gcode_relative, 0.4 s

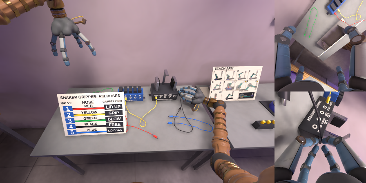R 810 -405 93, 65 75 -13, 37 -17 91, 21, tips 0 -21 179, 20 0 179, 0 19 179, -20 0 178. L 765 335 477, 0 0 -100, 0 -100 0, 195, tips 0 110 179, 110 0 179, 0 -110 179, -110 0 179. Base. Camera 120 -4 781, 72 -3 -70, -4 -100 0

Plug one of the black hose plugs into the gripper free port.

T1 G91 G1 X0.2 Y2.1 Z-0.2 A0.0 B0.0 C0.0 S21.7
T2 G91 G1 X0.0 Y0.3 Z-0.1
